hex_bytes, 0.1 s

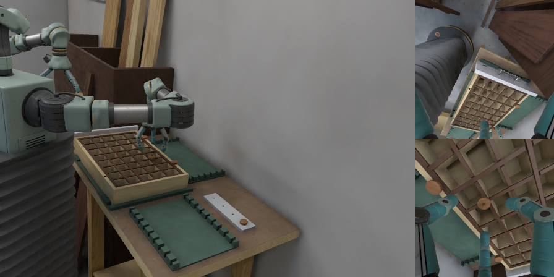R -167 590 1359, 0 100 0, -90 0 44, 80, tips 0 -54 147, 39 22 146, -38 22 145. L -615 450 1577, 0 100 0, 0 0 100, 142, tips 0 109 127, 95 -55 129, -95 -55 129. Base. Camera 715, 4 37 93, 99 -11 0

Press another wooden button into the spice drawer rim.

80380181680080080094E8008238007CB7E87C48447DA7CA800800800800800800000800800800800800800800800800800800800
